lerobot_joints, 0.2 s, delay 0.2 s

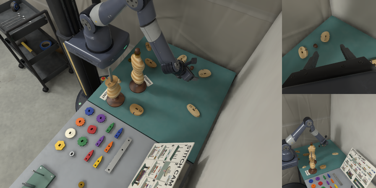R joints 2 55 88 78 42 53, 597 127 116, 35 64 -68, 87 -49 0, 75. Torso joints 590. Base. Camera 727 -592 986, -28 44 -85, 84 55 1
{"j1.pos": 2.0, "j2.pos": 55.2, "j3.pos": 88.3, "j4.pos": 77.9, "j5.pos": 41.7, "j6.pos": 52.9, "grip.pos": 68, "t1.pos": 589.7, "forward.pos": 0.0, "left.pos": 0.0, "turn_left.pos": 0.0}

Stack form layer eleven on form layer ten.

{"j1.pos": -11.9, "j2.pos": 61.6, "j3.pos": 81.8, "j4.pos": 93.3, "j5.pos": 26.9, "j6.pos": 56.5, "grip.pos": 68, "t1.pos": 589.8, "forward.pos": 0.1, "left.pos": 0.1, "turn_left.pos": 0.0}
